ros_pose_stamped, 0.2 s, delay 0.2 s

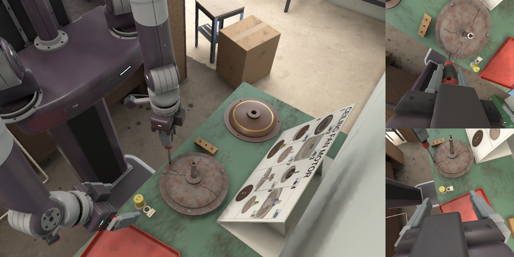R 369 -183 206, 4 58 -82, 100 -7 0, 94. L 327 38 200, 0 0 -100, 38 -93 1, 33. Base. Camera 676 -288 865, -38 47 -80, 78 63 0
right_pose: {position: {x: 0.3687, y: -0.1831, z: 0.2059}, orientation: {x: -0.697, y: -0.650, z: -0.221, w: 0.206}}
right_gripper: {position: 0.0940}
left_pose: {position: {x: 0.3273, y: 0.0385, z: 0.1996}, orientation: {x: 0.981, y: 0.193, z: 0.002, w: 0.003}}
left_gripper: {position: 0.0333}
base: {forward: 0.0000, left: 0.0000, turn_left: 0.000}

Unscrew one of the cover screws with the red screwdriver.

right_pose: {position: {x: 0.3688, y: -0.1831, z: 0.2060}, orientation: {x: -0.697, y: -0.650, z: -0.221, w: 0.206}}
left_pose: {position: {x: 0.3258, y: 0.0418, z: 0.1969}, orientation: {x: 0.869, y: 0.495, z: 0.000, w: 0.001}}
left_gripper: {position: 0.0234}
base: {forward: -0.0001, left: 0.0001, turn_left: 0.000}
